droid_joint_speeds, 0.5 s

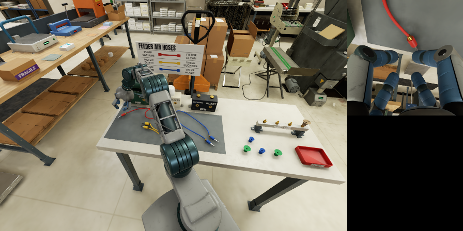R joints 1 1 50 62 -36 49 -84, 777 122 87, 23 38 -90, -43 86 26, 39, tips 0 -29 158, 29 0 157, 0 29 157, -29 0 157. Torso joints 596. Base. Head -27 46. Camera 12 127 706, 62 -31 -72, -45 -89 0

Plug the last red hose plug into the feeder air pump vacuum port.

[0.12, 0.00, 0.37, -0.26, -0.47, -0.14, -0.31, 0.75, 0.000, 0.000, 0.000, 0.000, 0.000, 0.000, 0.000, 0.000, 0.000, 0.000, 0.000, 0.000, 0.000, 0.000, 0.000, 0.000, 0.00, 0.00]
